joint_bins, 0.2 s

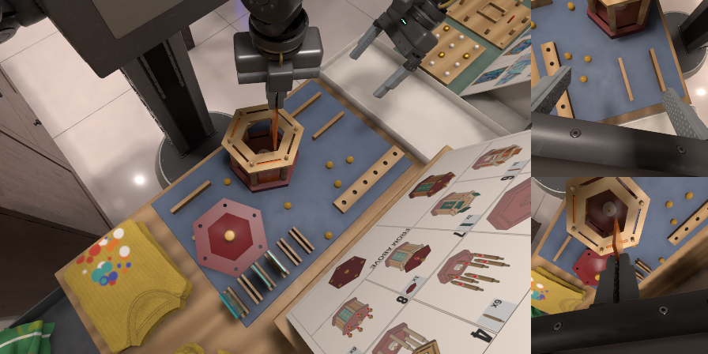R joints 135 -4 -117 97 -53 41 51, 461 15 316, 0 0 -100, 60 80 0, 3. L joints 108 51 -107 102 -62 37 31, 493 252 230, -15 -54 -83, -88 45 -13, 110. Torso joints 726. Base. Camera 666 -186 703, -28 23 -93, 67 74 -1

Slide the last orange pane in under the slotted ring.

130 121 129 126 132 130 108 0 128 128 128 128 128 128 128 255 128 128 128 128
